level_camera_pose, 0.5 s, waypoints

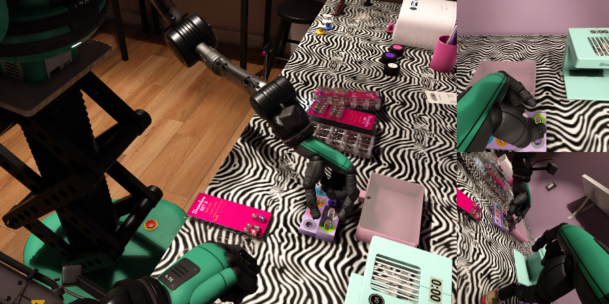R 10 499 292, 56 82 11, 54 -47 70, 40, tips 15 9 125, 15 84 126, 6 43 74, -10 40 66, -22 40 60. L 174 556 479, -3 84 -54, -100 -1 4, 17, tips 15 -24 124, 15 -69 125, 7 -44 74, -10 -40 66, -22 -39 59. Camera 614, 0 66 75, 100 0 0
R502625323556582511554453570040t500500500i500500500m500500500r500500500l500500500 L543639370497584446400499504017t500500500i500500500m500500500r500500500l500500500

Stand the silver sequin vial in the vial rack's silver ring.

R502625323556582511554453570039t500499500l500500499 L541635370499589455405513528017l500500499
